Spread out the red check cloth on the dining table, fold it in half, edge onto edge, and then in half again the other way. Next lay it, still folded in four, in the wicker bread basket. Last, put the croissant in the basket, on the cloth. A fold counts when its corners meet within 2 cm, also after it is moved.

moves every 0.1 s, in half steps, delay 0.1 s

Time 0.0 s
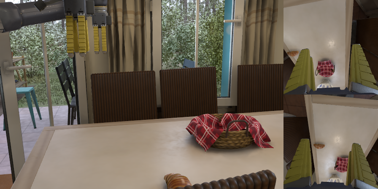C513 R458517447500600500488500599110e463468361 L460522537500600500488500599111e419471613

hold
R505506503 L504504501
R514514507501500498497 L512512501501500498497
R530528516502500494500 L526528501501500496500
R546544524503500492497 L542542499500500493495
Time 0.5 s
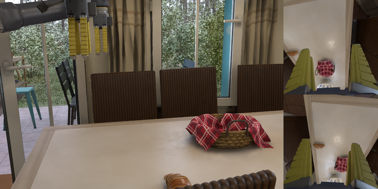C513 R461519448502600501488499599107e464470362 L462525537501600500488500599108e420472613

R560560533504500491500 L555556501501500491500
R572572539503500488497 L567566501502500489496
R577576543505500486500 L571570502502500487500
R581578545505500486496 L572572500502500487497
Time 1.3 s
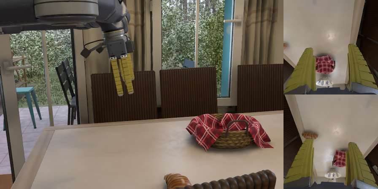C513 R489547463516599505487497599095e470485373 L488551538514599502488500599096e428486607

R581578545506500484500 L573572499500500486500
R581578545507500486496 L572572500502500487497
R581578545507500486500 L572572500503500485500e521554473
R580580542506500484497 L572572500503500485496e519558472
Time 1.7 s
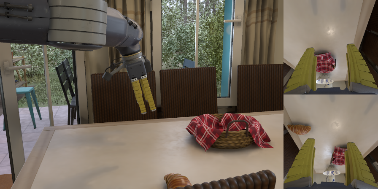C513 R506563472525596509487494599089e473497382 L503566538522597503487500599090e433495602

R579578544506500484500 L572572500502500487500
R582578543506500484496 L574572501502500487497
R582578543506500484500e494568556 L574572501500502486500
R581578545506500484497 L574572501500502486497
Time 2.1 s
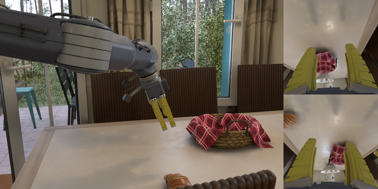C513 R525581482535593512486492599084e473512395 L519583538532595504488500599084e438509592

R576572541506500484500 L568566500502500487500
R568564536505500486500 L562560498502500487500
R551548527505500489500 L546546500502500489500
R534534521503500492500 L532530502
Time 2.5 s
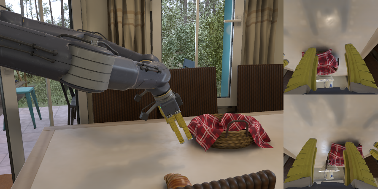C513 R537594488541590514486491599081e472520405 L531594538538592505488500599082e441516586

R521516512502500494500 L517514500501500496500
R508506506 L507504500
hold
hold
